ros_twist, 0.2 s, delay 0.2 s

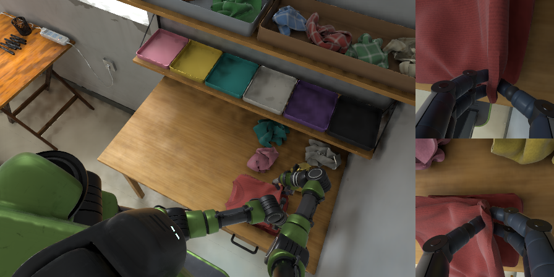R 599 -188 869, 1 12 -99, 4 -99 -12, 2, tips 0 -6 144, 12 13 146, -12 13 146. L 447 -196 868, 15 14 -98, 4 -99 -14, 4, tips 0 21 144, 12 0 145, -12 0 145. Base. Camera 79 -77 2017, 45 22 -86, 46 -89 1

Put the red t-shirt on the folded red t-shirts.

right_twist: {linear: {x: 0.000, y: 0.000, z: 0.000}, angular: {x: 0.00, y: 0.00, z: 0.00}}
right_gripper: {position: 0.000}
right_thumb: {thumb_x: 0.000, thumb_y: 0.000, thumb_z: 0.000}
right_index: {index_x: 0.000, index_y: 0.000, index_z: 0.000}
right_middle: {middle_x: 0.000, middle_y: 0.000, middle_z: 0.000}
left_twist: {linear: {x: 0.000, y: 0.000, z: 0.000}, angular: {x: 0.00, y: 0.00, z: 0.00}}
left_gripper: {position: 0.000}
left_thumb: {thumb_x: 0.000, thumb_y: 0.000, thumb_z: 0.000}
left_index: {index_x: 0.000, index_y: 0.000, index_z: 0.000}
left_middle: {middle_x: 0.000, middle_y: 0.000, middle_z: 0.000}
cmd_vel: {linear: {x: 0.000, y: 0.000}, angular: {z: 0.00}}
